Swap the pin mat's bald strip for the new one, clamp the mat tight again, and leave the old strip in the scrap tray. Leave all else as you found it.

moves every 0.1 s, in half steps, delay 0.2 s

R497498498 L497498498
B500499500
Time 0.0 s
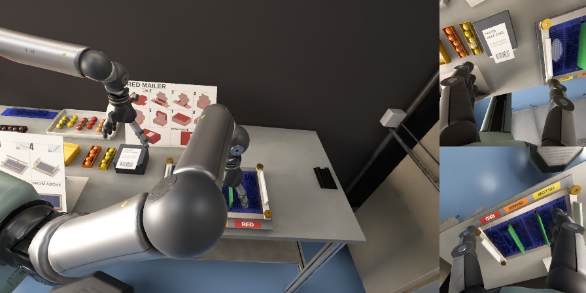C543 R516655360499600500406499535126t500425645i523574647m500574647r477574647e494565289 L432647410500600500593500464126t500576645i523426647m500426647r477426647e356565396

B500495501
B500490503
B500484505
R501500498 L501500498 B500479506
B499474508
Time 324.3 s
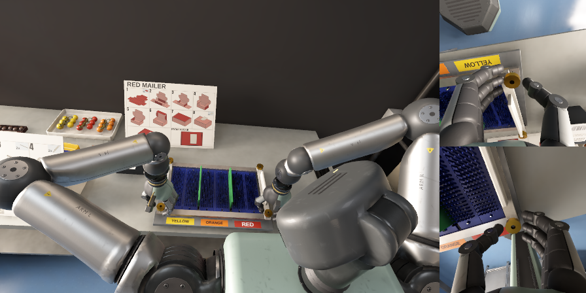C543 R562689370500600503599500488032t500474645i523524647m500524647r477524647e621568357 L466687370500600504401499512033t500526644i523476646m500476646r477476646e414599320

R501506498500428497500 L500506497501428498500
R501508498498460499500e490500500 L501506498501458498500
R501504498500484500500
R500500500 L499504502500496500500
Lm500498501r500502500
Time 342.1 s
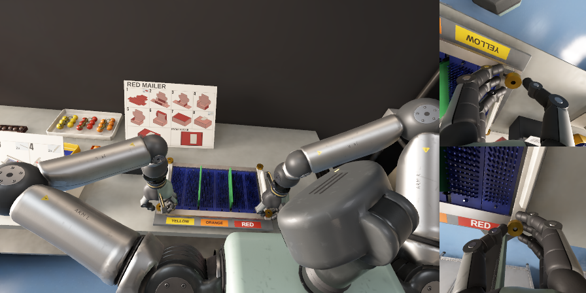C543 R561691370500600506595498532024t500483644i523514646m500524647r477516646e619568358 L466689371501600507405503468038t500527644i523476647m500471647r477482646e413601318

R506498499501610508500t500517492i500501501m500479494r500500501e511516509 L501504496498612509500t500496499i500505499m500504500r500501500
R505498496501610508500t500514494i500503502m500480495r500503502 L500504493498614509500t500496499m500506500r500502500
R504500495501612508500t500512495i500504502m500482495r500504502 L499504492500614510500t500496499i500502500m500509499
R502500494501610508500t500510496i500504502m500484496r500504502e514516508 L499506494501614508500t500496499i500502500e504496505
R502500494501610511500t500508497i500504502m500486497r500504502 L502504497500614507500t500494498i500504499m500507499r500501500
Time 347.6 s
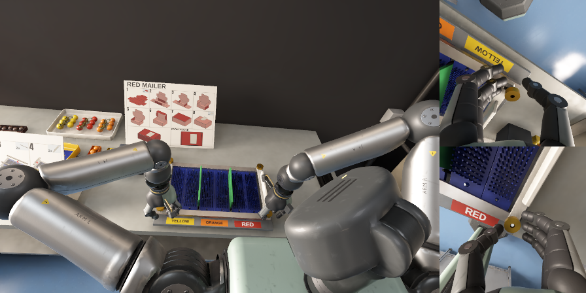C543 R563690369500600508585496553033t500474645i523524646m500525647r477524647e619568358 L469689364503600503412504453025t500526645i523476646m500483645r477473647e413601318

Lm500499500
R499496494t500503500i500499501m500497500r500498500 L491504498500498503500t500498500i500501500m500502500r500505499
R497498498500504500500t500506500i500496501m500495500r500495500 L481504515502504504500t500495500i500504500m500505500r500503499
R496498499499508502500i500496500m500495500r500495500 L475502529505506506500m500505500r500502499
R497500500500508503500t500506500i500494500m500495500r500495500 L480502523505506506500t500495500i500504500m500505500r500502499
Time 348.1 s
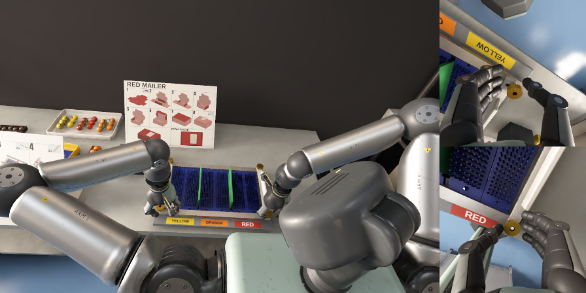C543 R563691370500600507585496552032t500475645i523524646m500524647r477524647e619568358 L469689366503600505412505452034t500526645i523476646m500475647r477472647e412602318

R497500500502510501500t500501500i500498500m500498500r500498500 L487504507502508504500t500501500i500504500m500501500r500503499
R497500498500516500500t500516494i500492498m500491497r500493498 L489504502499514504500i500504500r500502499
R497500498499524502500t500528486i500486495m500483494r500487495 L492504501499524504500t500495499i500501500m500505499r500502500
R498500499500544503500t500532482i500484493m500479491r500484493 L493506502501544506500t500482494i500509497m500512497r500509498e505494506
R500498500501568506500t500525486i500490496m500478492r500490496 L494506501501566508500t500470486i500517494m500520494r500516496
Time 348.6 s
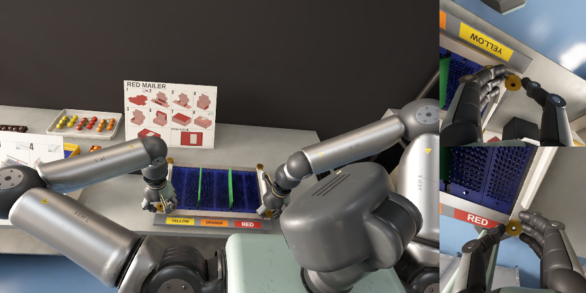C543 R562691370500600507590497543025t500480645i523518647m500522647r477518646e619568358 L466689370501600507408504461034t500524645i523479647m500472647r477469647e412602317

R503498502501590508500t500522489m500476492e511510506 L496506499500588510500t500464480i500524491m500525492r500520494
R506498502501604508500t500517492i500501501m500477493r500501501 L498506496500604510500m500524492r500514496
R506498499501610508500t500515494i500503502m500480495r500503502 L502508491499612512500t500470482i500517494m500530489r500509497e504494508
R507498498503612510500t500513494i500504502m500481495r500504502 L501510488499614512500t500474485i500516495m500534488r500504499e508486509
R507498498503612510500t500512495i500504502m500483496r500504502 L500510487497614513500t500475486i500521493m500532490
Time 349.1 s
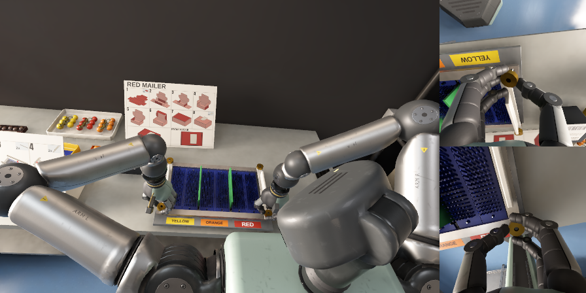C543 R561691370500600507597501476022t500486643i523504641m500525647r477504641e620571360 L465688372502600509404499527024t500512641i523483645m500470648r477488642e412601317

R505498496503612510500t500511495i500504501m500485496 L494510491500614513500t500479488i500523491
R502500497502612511500t500511496r500503502e514516508 L501504498503614510500i500517493m500526492r500502500
R502500497501610511500t500510496i500503501r500503501 L504504495500612510500t500488493i500503499m500521493r500499501
R504498495501610511500m500485496 L504504495500612510500t500493497i500497503m500516496r500496502e504494508
R502498494501614511500t500510496 L504504495501612508500t500498500i500492505m500511498r500493503
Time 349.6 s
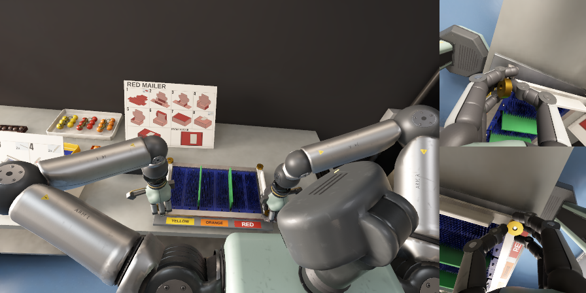C543 R562691371500600508526507404023t500483644i523509644m500524647r477509644e624575362 L466689371501600508476492597003t500501637i523501639m500480645r477492641e413600318

R501498496503612510500m500486496e507514508 L502504491501612508500t500502503m500506500r500494503e503494502
R501498496503610510500 L502504491500612510500t500505504i500495503m500505500r500493503e503492502
R499500494502612511500t500513495i500499500m500486496r500499500 L500504493500612510500t500506505i500496502m500504500r500494503e505496506
R499498494502612511500 L500506493498612509500t500507505i500497502m500502500r500496502
R499498494503610510500t500514495m500486496e502512507 L499506494500610507500m500501500r500497501e500498500
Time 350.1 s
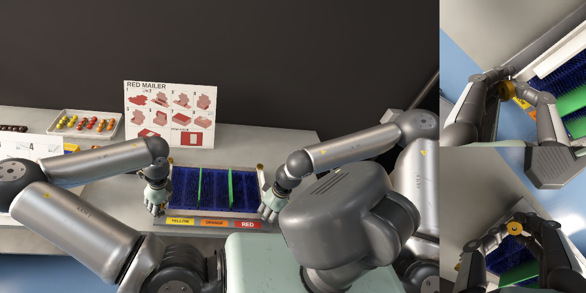C543 R563691370500600508429506430023t500482645i523511644m500522647r477511644e627579364 L467689371500600509572494569000t500501638i523495643m500486646r477486644e414598318

R498500496501610508500 L499508494500610507500t500508505i500498501
R496498495502612511500t500512495e504512505 L498508493498612509500
R495498496502600511500t500511496i500501500m500486496r500501500 L498506493498600509500t500508504i500499501m500501500r500499500
R497498498502560507500t500509497 L498506496499562504500
R497498498500520503500i500502501m500486496r500502501 L498506496499522502500i500499501r500499501
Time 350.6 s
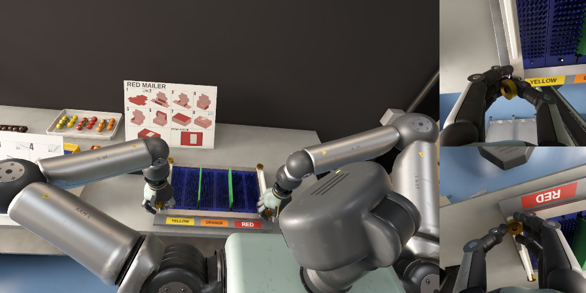C543 R563691370500600508404498528023t500483645i523510644m500523647r477510644e628583366 L467689370500600509596502473001t500505641i523492645m500486646r477481646e414598318

Rt500508497 Lt500505503
Lm500500501
Rm500487496 Lt500505503m500499500r500499500
Li500512493r500517496
Lr500520492
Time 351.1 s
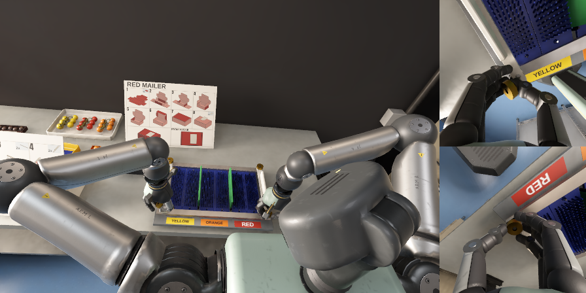C543 R563691369500600508415496553023t500483645i523511645m500523648r477512645e629584367 L467689370500600509585504448002t500506641i523491646m500487646r477480647e414598317

Ri500501500 Li500511493r500520492
Rt500508498 Li500505496r500513494
Lr500513492
Lr500514491
Lr500513491
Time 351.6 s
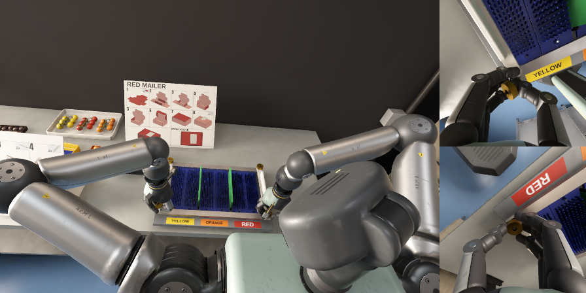C543 R563691369500600508415496553023t500482645i523512645m500523648r477512645e629584367 L467689370500600508585504448004t500506642i523503639m500485646r477500639e414598317

Lr500507496
Rt500507497m500488496r500501500 Lr500497503
Rt500506498i500501500 Lr500491506
Rr500502500 Lr500491506
Rt500507498r500501500 Lr500494504
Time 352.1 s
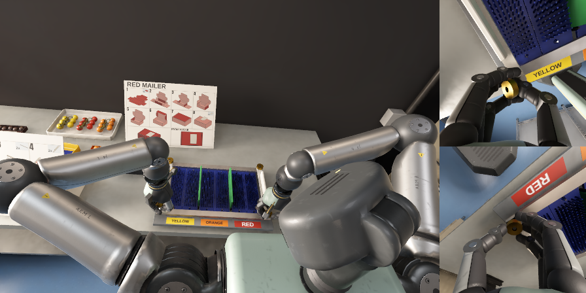C543 R563691369500600508415496553023t500482645i523512645m500523648r477512645e629584367 L467689370500600509585504448004t500507642i523504638m500485646r477514631e414598317

Rt500509497i500499500m500487496r500499500
Rt500511496i500498499m500486495r500498499 Lr500498501
L499500494
Ri500498499m500485495r500498499 L499492494
R498498499t500511496 L498486496
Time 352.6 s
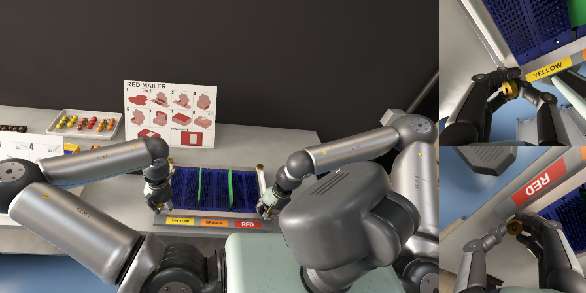C543 R563691369500600508415496553023t500482645i523512645m500522648r477512645e629584367 L466689370500600508585504448004t500507642i523504638m500485646r477505637e414598317

Rt500512496i500498500 L500482497e502488497
L501480498
L503480500
L510484503500494500500
Rt500510496i500501500 L521488506497488500500
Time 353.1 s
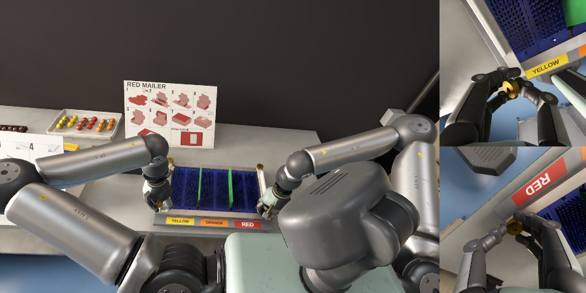C543 R563691369500600508415496553022t500482645i523510644m500522647r477511644e629584367 L466685370500600508585504448008t500511644i523504638m500485646r477504638e414596316

Rt500510497r500500501 L527492508496486499500
Rt500509497m500486496r500501501 L531496509496484499500
L531498509496482499500
Ri500501501 L528498509496480499500
Rt500508498m500487496 L526498509496478499500
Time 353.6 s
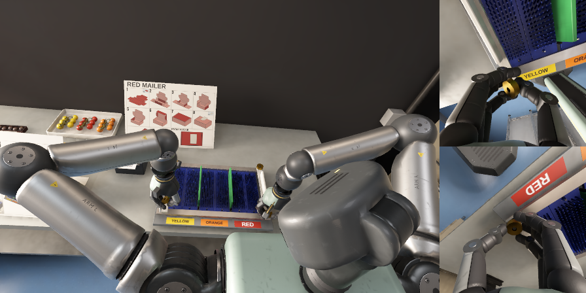C543 R563691369500600508415496553023t500482645i523511644m500522647r477511645e629584367 L471683372500600505590503457008t500511644i523504638m500485646r477504638e418591322

Ri500501501r500501500 L526498509496474499500
Rt500507498i500501500m500489496 L520498510498468499500e522488524
Rt500506498i500501500r500502500 L513500510498466499500e517490518
Ri500502500m500490496 L510498510498464499500
Rm500489496 L508498509500464500500
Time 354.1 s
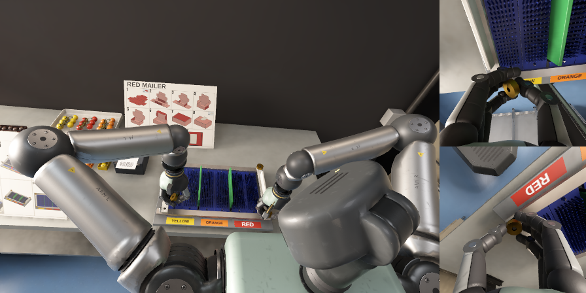C543 R563691369500600508415496553023t500482645i523512645m500522648r477512645e629584367 L478683375500600501598501480008t500511644i523504638m500485646r477504638e424588330

Rt500508497i500501500m500488496 L507498510500462500500
Rt500511497i500498500m500487496r500498500 L506498509500460500500
Rt500512495i500497499m500486495r500497499 L506498509500458500500
Rt500513495i500497499 L503498510500458500500
Rt500512496 L503498510500456500500
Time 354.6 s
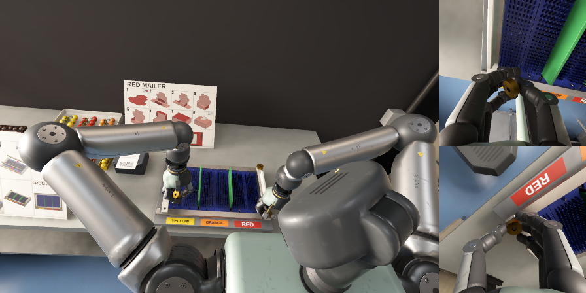C543 R563691369500600508415496553023t500482645i523513645m500522647r477513645e629584367 L480683378500600500598500520008t500511644i523504638m500485646r477504638e426587333

Rt500510497 L503498510500456500500e508498509
L502498511502456501500e510496510
L502498511502456501500e507500510
Ri500501501m500486496r500501501 L502498511500456500500
L502498511500456500500
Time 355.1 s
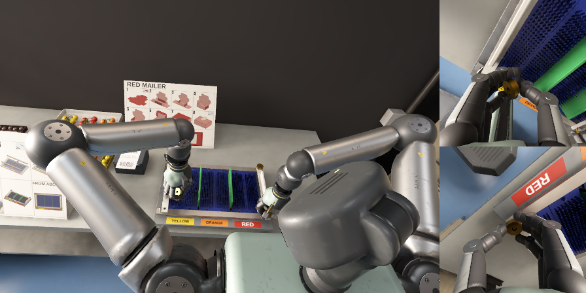C543 R563691369500600508415496553023t500482645i523511644m500522647r477511644e629584367 L480683382500600500581500558008t500511644i523504638m500485646r477504638e428588335

Rt500509497i500501500 L503498510500456500500
Rt500508497m500488496 L503498510502456501500
Rt500507498i500501500m500489497r500501500 L503498510502456501500
Rm500488496 L503498510500456500500
L501500511500456500500e510498510
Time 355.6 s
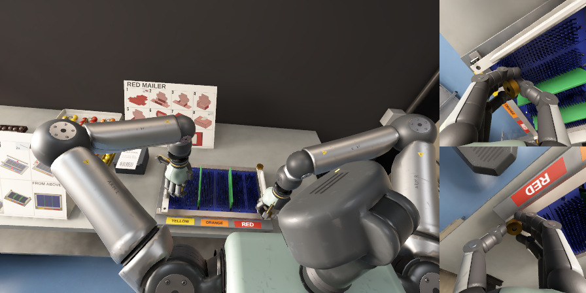C543 R563691369500600508415496553023t500482645i523511645m500522647r477512645e629584367 L481683385500600500554500584008t500511644i523504638m500485646r477504638e429589338

L501500511500456500500
L503498510500460500500
Rt500508497 L504502508502464501500
L501510506502472501500
L500516503500482500500
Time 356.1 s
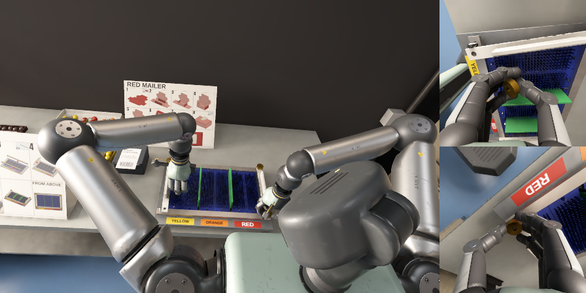C543 R563691369500600508415496553023t500481645i523512645m500522647r477513645e629584367 L481683389500600500512500599008t500511644i523504638m500485646r477504638e430589340

Rt500509497m500487496r500499500 L502518501500490500500
Rt500510497i500499500 L501518498
L500518497
L500518497
Rt500509497 L501510498
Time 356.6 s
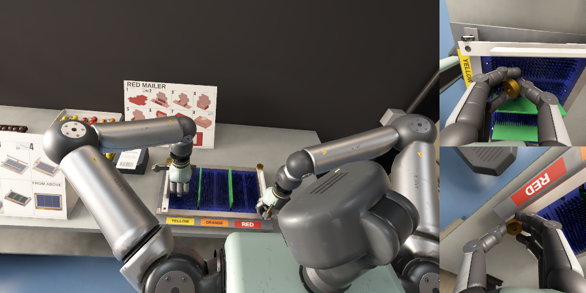C543 R563691369500600508415496553023t500482645i523512645m500522647r477512645e629584367 L481688390500600500499500600008t500511644i523504638m500485646r477504638e430592342

hold
Rt500508498i500501500m500488496r500501500
Rt500507498
L501498498
Ri500501500 L502494504
L504490511
Rt500508497 L505492519
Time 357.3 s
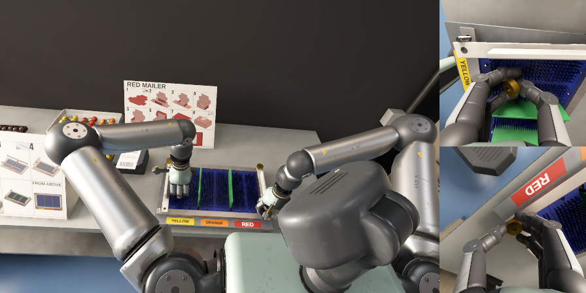C543 R563691369500600508415496553023t500481645i523512645m500522647r477512645e629584367 L481690390500600500499500600008t500511644i523504638m500485646r477504638e430593342

Rt500509497i500499500m500487496r500499500 L505496526
L507498530
L507498530
L507498530e526496522
L505498529e525494519
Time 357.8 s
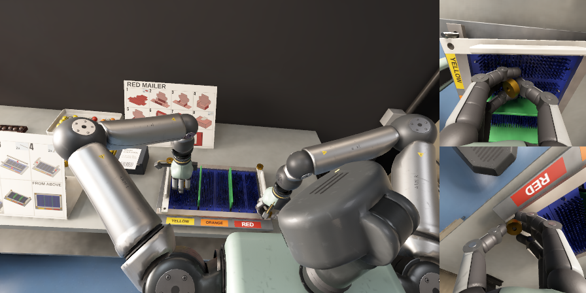C543 R563691369500600508415496553023t500482645i523512645m500522647r477512645e629584367 L482689396500600500499500600008t500511644i523504638m500485646r477504638e434593346

L506502522
Rt500507498i500501500r500501500 L505508514
Rm500488496
L500500500
hold
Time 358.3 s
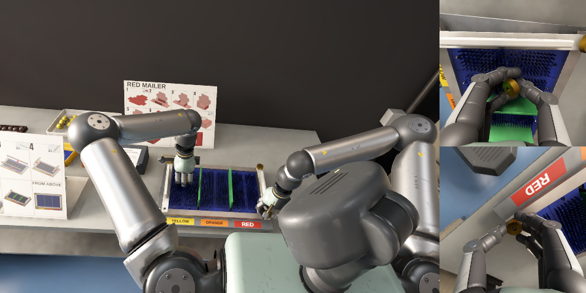C543 R563691369500600508415496552023t500481645i523512645m500522647r477512645e629584367 L484690403500600500499500600008t500511644i523504638m500485646r477504638e439592350

hold
Rt500509497m500487496r500499500 Li500494505r500493505
Ri500499500 Li500481508r500481508
hold
Li500484504r500483504
Li500485502r500485502
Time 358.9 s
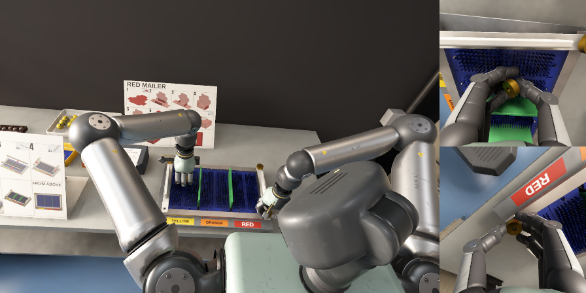C543 R563691369500600508415496552023t500481645i523512645m500522647r477512645e629584366 L484691403500600500499500600008t500511644i523498642m500485646r477498642e439593350

hold
Rt500507498i500501500m500488496r500501500
hold
hold
Lt500508500i500507500m500497500r500506500
